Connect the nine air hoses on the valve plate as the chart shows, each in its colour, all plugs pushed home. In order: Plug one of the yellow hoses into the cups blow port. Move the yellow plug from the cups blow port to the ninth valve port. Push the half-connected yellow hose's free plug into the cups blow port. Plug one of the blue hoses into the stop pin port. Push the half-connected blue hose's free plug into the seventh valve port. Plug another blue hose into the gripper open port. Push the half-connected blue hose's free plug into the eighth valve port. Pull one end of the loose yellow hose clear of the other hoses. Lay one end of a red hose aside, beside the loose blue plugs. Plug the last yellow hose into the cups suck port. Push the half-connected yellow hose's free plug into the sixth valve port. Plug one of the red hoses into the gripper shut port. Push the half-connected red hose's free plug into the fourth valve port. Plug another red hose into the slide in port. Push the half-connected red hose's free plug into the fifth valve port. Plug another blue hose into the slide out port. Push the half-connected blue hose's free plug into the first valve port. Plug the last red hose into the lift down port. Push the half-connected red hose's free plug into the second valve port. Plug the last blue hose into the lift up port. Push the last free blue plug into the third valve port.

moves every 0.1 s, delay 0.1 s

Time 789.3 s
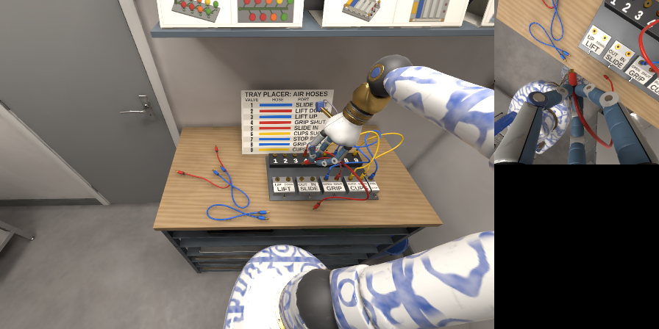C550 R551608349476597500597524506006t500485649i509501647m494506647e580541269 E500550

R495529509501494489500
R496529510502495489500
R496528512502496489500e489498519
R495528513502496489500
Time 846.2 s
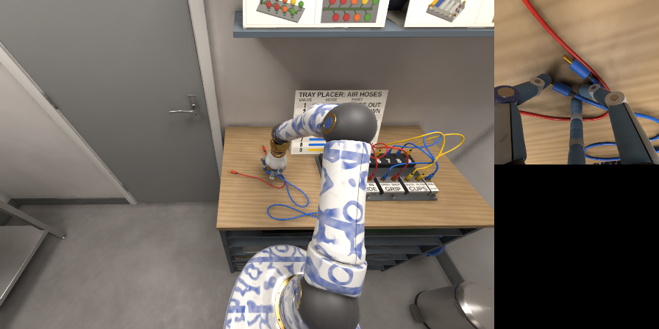C550 R531678388499600502570502428033t500450646i511506647m490506647e549561328 E500550

Rt500501500i497498500m503498500
Rt500501501i497499500
Rt500501501i496499500
Ri496498499
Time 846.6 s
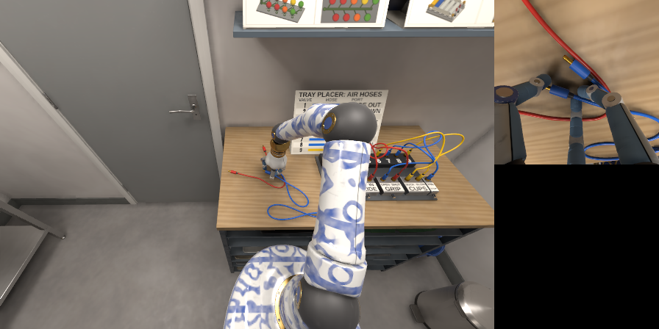C550 R531677388499600502570502428030t500451646i509505648m491504647e549561328 E500550

Ri494498498
Ri494498497m502500499
hold
Ri496499497
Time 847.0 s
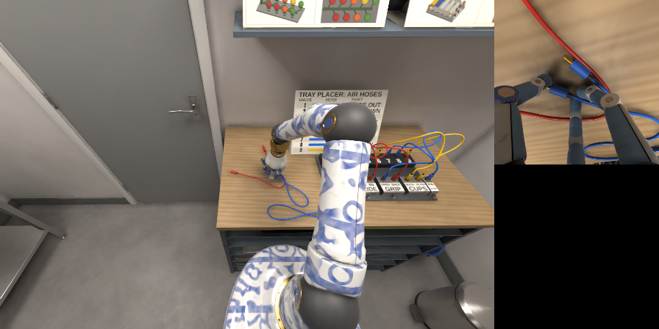C550 R531678388499600502570502428029t500451647i507504647m491504647e549561328 E500550

Ri498499498m503501499
R500500500i500500499m506501498
Rm504500499
Rm503500499
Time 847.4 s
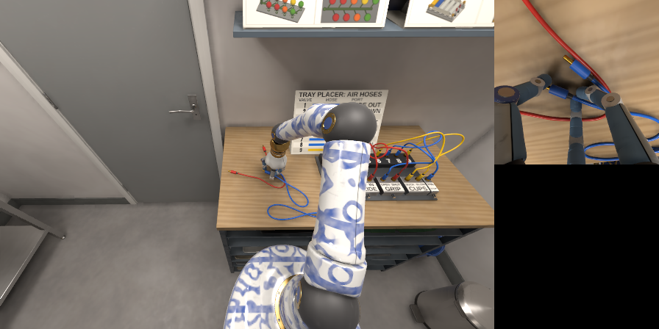C550 R531678388499600502570502428029t500451647i508504647m492504647e549561328 E500550

R500500500i499500500
hold
R500499500500499501500
R500499499503492505500m502499499
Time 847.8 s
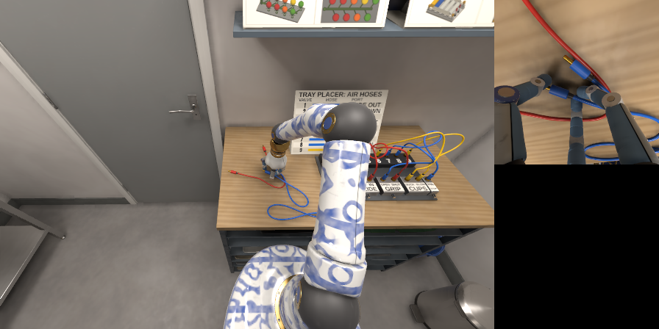C550 R531678388499600502570502429029t500451647i508504647m492504647e549561328 E500550

R501499499505484509500
R503498498507480511500m501499500
R503499498508480513500m501500500
R502499497509482515500
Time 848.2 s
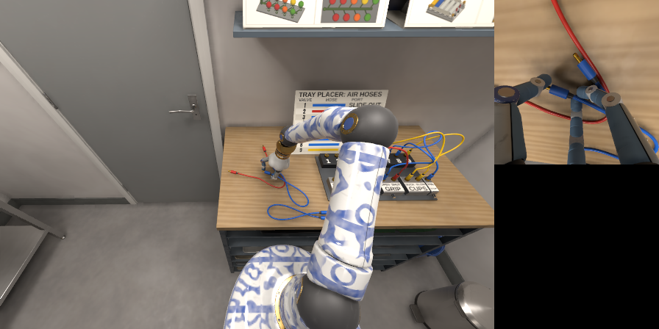C550 R531677388483598509584519450029t500451647i508504647m492504647e562562325 E500550

R503499498510485517500
R504499498511490519500
R504500498511495522500e566536478
R504500499510498524500e568547474
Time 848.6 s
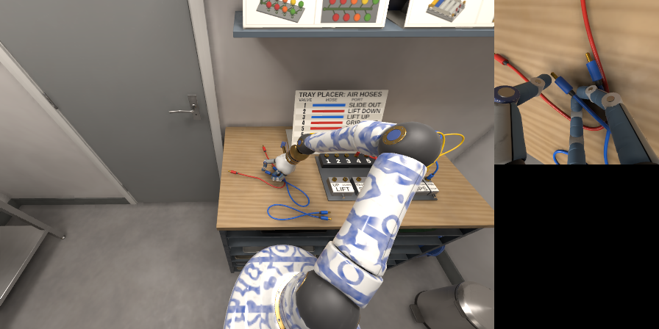C550 R531677387457588518582547469029t500451647i508504647m492505647e585571318 E500550

R504500499510500525500e564557471
R504501499510501525500e556564469
R504501499509500523500e545568470
R503500500506500515500
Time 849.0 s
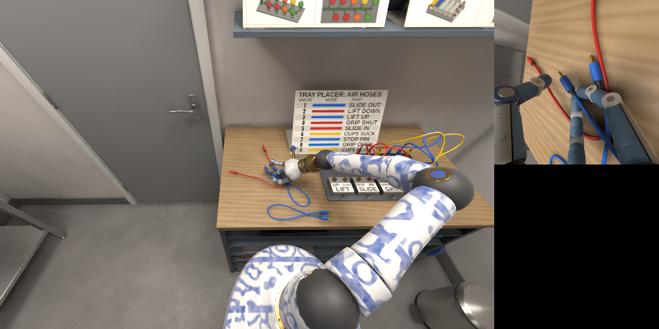C550 R532677387431566529562575477029t500451647i508504647m492505647e607595306 E500550

hold
hold
R499501499500500501500i498499499
hold
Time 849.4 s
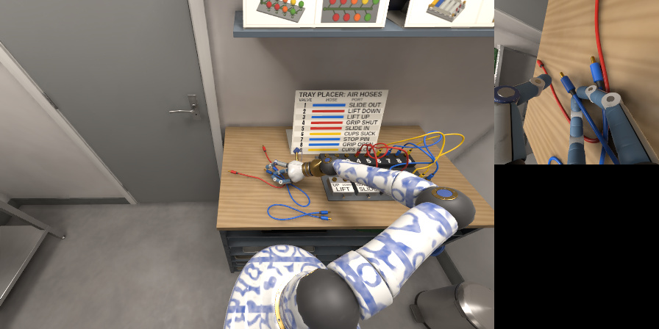C550 R532677387427561530558579479029t500451647i508504647m492505647e610600304 E500550

R500500500i497499499
hold
Ri497501500
Rt500511500i498502500
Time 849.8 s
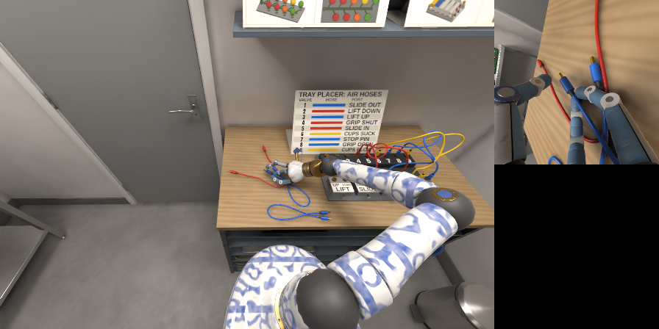C550 R532677387427561530557579479027t500451647i506503646m492504647e610600304 E500550

Rt500507502i499502500
Rt500507502i500501500
Rt500507502i501500500
Rt500509500
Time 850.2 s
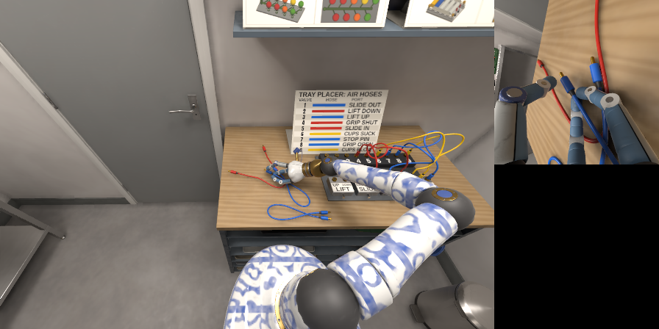C550 R532677387427561530557579479022t500460649i507504647m492505647e610600304 E500550

Rt500511500
Rt500511499
Rt500511499
Rt500511498
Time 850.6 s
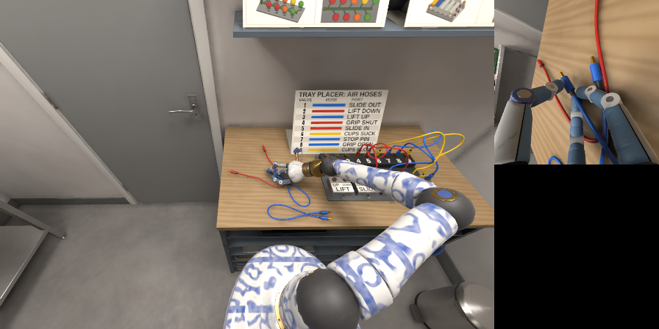C550 R532677387427561530557579479013t500473648i507504647m492505647e610600304 E500550

hold
Rt500506499
Rt500506498
Rt500507498i499500499m501499499
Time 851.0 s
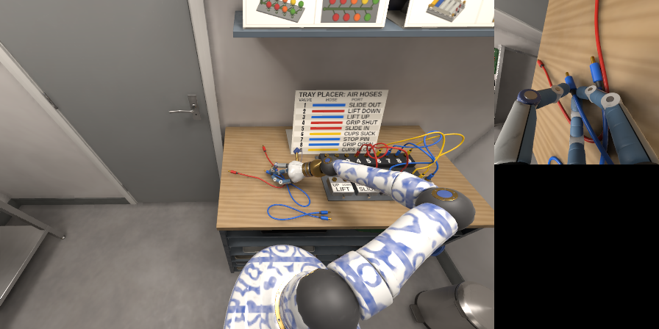C550 R532677387427561530557579479008t500481647i507504647m492505647e610600304 E500550

Rt500505502m501498499
Rt500504502m502497498
Ri498499498m503496497
Ri498499499
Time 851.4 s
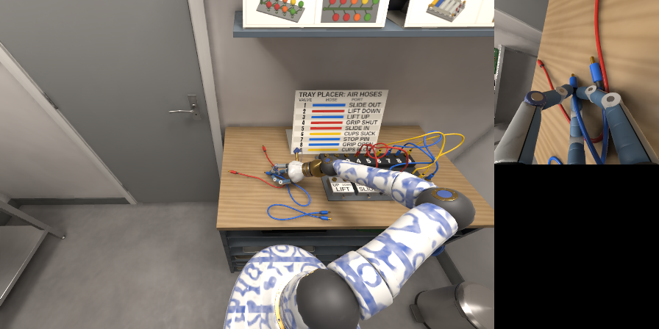C550 R532677387427561530557579479005t500486648i507504646m492504647e610600304 E500550

Rm504496497
Ri498498500m505496497
hold
hold
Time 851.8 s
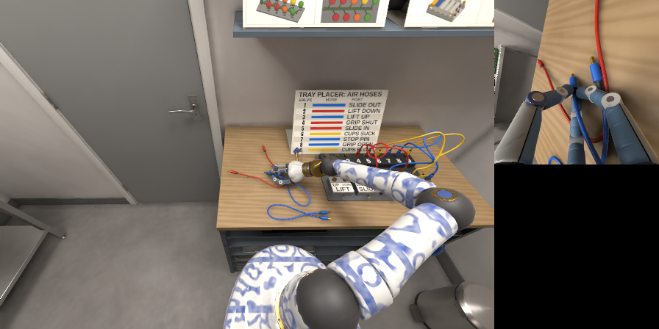C550 R532677387427561530557579479005t500485649i507504647m492504647e610600304 E500550

hold
hold
R499492499498505498500
R499485497496511495500
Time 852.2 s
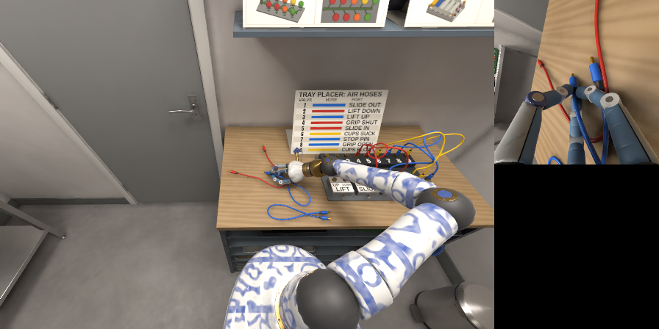C550 R532676387428562532558578477005t500485649i507504647m492504647e609598303 E500550

R500481496496513494500
R501480497497513494500i500501500m501501500
R504478497497513494500i500501499
R505475495496513494500i500502499m502501500
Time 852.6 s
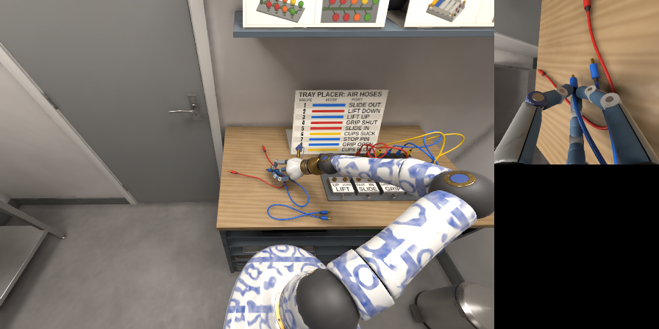C550 R533668386441570541558572461006t500485649i508505647m492505647e603577302 E500550

R508470493495510493500m502500499
R510465491495507492500i498500499m501499499
R511463490494503492500t500502500i497498499m501498499
R511464490494499492500e475465480
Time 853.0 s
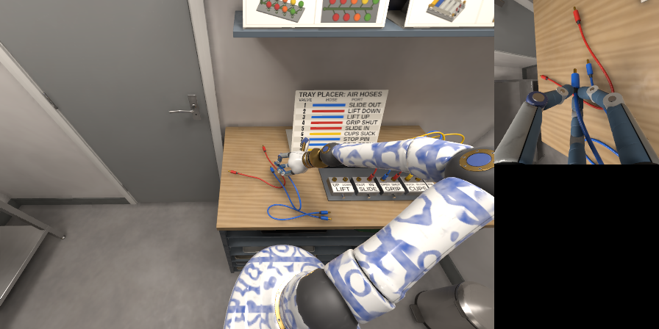C550 R538654382454578542560562450006t500486648i508506647m493506647e590556295 E500550

R512465491493497493500
R513465492493496493500
R510471492495496494500
R508479493496497496500
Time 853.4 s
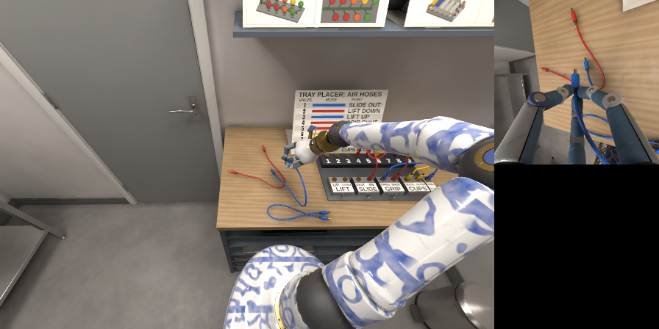C550 R543640378461586533568551448006t500486649i508506647m492506647e581546288 E500550

R504489496
R502496499
hold
hold
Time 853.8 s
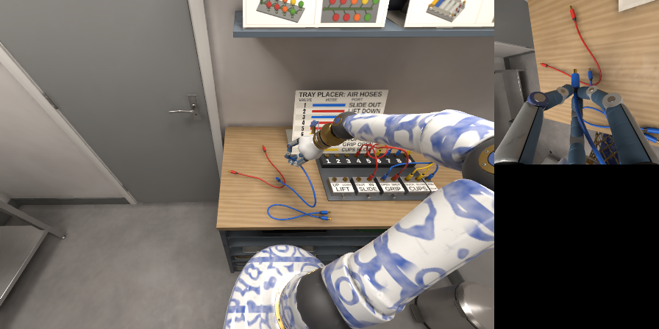C550 R544637377462587531570549448006t500486649i508506647m492506647e580544286 E500550

hold
hold
hold
R501500500
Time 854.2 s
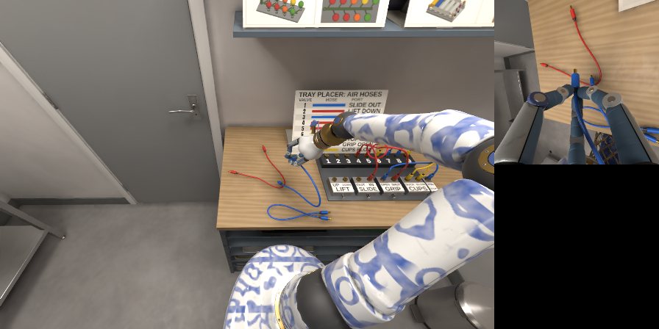C550 R544637377462587531570549448006t500486649i508506647m492506647e580544286 E500550

hold
hold
hold
R502482498
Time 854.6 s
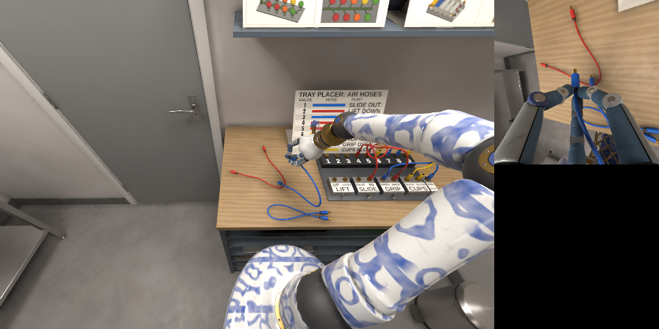C550 R544637377462587531570549448006t500486649i508506647m492506647e580544286 E500550

R504464495
R503454493e487486477
R503453493e487488479
R504453495499499500500e487490482
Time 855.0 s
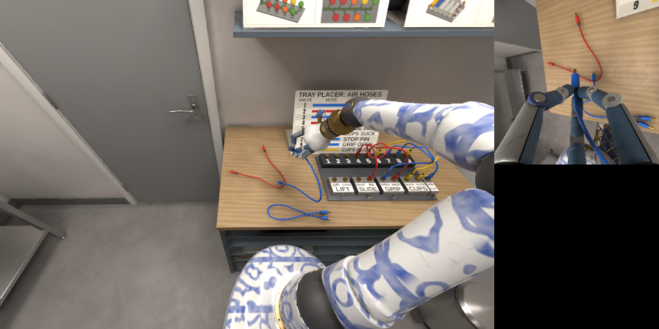C550 R545620374462587531570549448006t500486649i508506647m492506647e574539278 E500550

R503453495e487491486
R502452496499498500500e488493489
R502452497499496500500
R502453500499495499500
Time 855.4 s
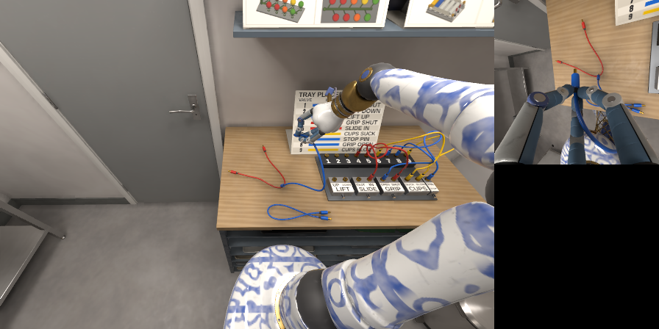C550 R547600373462588530572548449006t500486649i508506647m492506647e569536273 E500550

R502455502499494499500
R502455502499494499500e502502509
R502458500499494500500e505503510
R501465500499495500500e504503510
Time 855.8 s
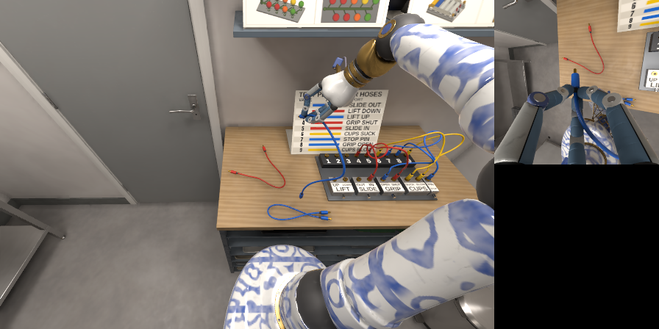C550 R547582373461589526576547455006t500486649i508506647m492506647e568536275 E500550

R501473500499496500500
R501485500
hold
R500499500
